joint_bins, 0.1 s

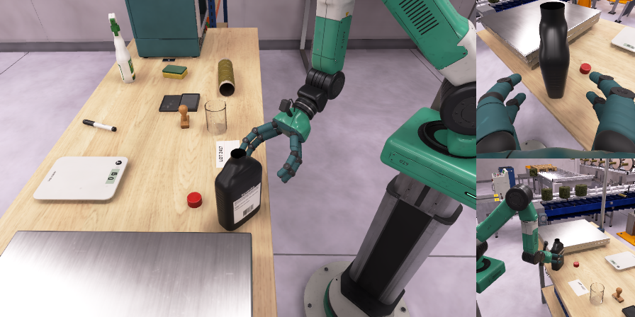R joints 71 41 142 111 59 -93, 373 -290 130, 85 0 -53, 0 -100 0, 108, tips 18 -62 147, 18 62 147, -18 62 147, -18 -62 147. Torso joints 905. Camera 791 68 635, -50 -55 -67, -72 69 -2

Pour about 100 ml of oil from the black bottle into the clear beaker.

120 132 124 136 128 129 188 128 129 128 128 125 128 128 125 128 128 131 128 128
